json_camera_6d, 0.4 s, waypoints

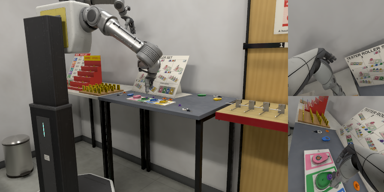R 18 -28 1633, -12 98 19, -6 -19 98, 19, tips 16 26 122, 17 76 124, 7 47 80, -11 44 71. L -116 -526 1894, 2 98 19, -51 18 -84, 104, tips 9 10 133, 25 -112 135, 7 -113 135, -11 -113 131. Base. Camera 1196, -3 -98 -19
{"right": {"position": [0.018, -0.028, 1.633], "rotation": [-0.991, -0.105, -0.078, -0.056, -0.193, 0.980], "gripper": 0.019, "thumb": [0.016, 0.026, 0.122], "index": [0.017, 0.076, 0.124], "middle": [0.007, 0.047, 0.080], "ring": [-0.011, 0.044, 0.071]}, "left": {"position": [-0.116, -0.526, 1.894], "rotation": [0.859, 0.079, -0.506, -0.511, 0.178, -0.841], "gripper": 0.104, "thumb": [0.009, 0.010, 0.133], "index": [0.025, -0.112, 0.135], "middle": [0.007, -0.113, 0.135], "ring": [-0.011, -0.113, 0.131]}, "base": [0.000, 0.000, 0.000]}

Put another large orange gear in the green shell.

{"right": {"position": [-0.065, -0.071, 1.769], "rotation": [-0.994, -0.113, 0.008, 0.030, -0.199, 0.980], "gripper": 0.023, "thumb": [0.016, 0.024, 0.122], "index": [0.017, 0.078, 0.124], "middle": [0.007, 0.047, 0.080], "ring": [-0.011, 0.043, 0.071]}, "left": {"position": [-0.116, -0.526, 1.895], "rotation": [0.859, 0.077, -0.506, -0.511, 0.178, -0.841], "gripper": 0.104, "thumb": [0.009, 0.010, 0.133], "index": [0.025, -0.112, 0.135], "middle": [0.007, -0.113, 0.135], "ring": [-0.011, -0.113, 0.131]}, "base": [0.000, 0.000, 0.000]}
